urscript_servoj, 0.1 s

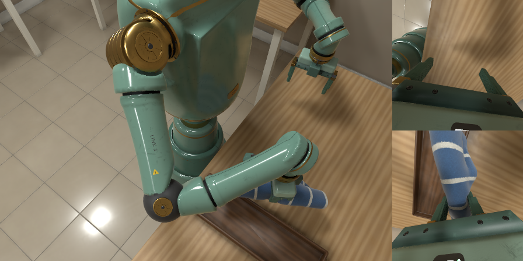R joints 44 35 -53 112 104 -134 74, 397 -176 132, 0 1 -100, -55 84 0, 43. L joints 26 48 -42 133 105 -136 31, 303 228 132, 0 -1 -100, 99 17 0, 110. Torso joints 448. Base. Camera 407 -533 878, -33 43 -84, 80 60 0
servoj([0.7628, 0.6173, -0.9183, 1.9505, 1.8207, -2.3349, 1.2998]) # right
rq_move(156) # right
servoj([0.4547, 0.8443, -0.7358, 2.3169, 1.8354, -2.3694, 0.5496]) # left
rq_move(0) # left
set_torso([0.448])
set_base([0.000, 0.000, 0.0000])

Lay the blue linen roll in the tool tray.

servoj([0.7267, 0.6761, -0.8672, 1.9460, 1.8098, -2.3069, 1.3583]) # right
rq_move(162) # right
servoj([0.4535, 0.8432, -0.7364, 2.3161, 1.8334, -2.3696, 0.5492]) # left
